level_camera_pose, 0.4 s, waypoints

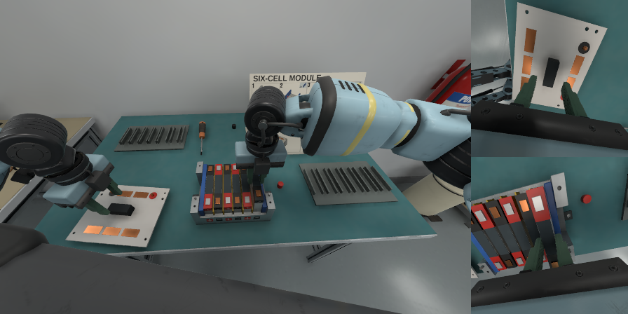R 56 364 250, 1 100 -2, 100 -1 5, 22. L -330 383 192, 1 100 -1, 7 1 100, 46. Base. Head 9 48. Camera 477, 0 74 67, 100 0 0
R514591312501600498600499505022 L418596298501600499507501600046 B500500500 E500500

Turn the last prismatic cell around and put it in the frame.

R514592312500600498600500505000 L418597298
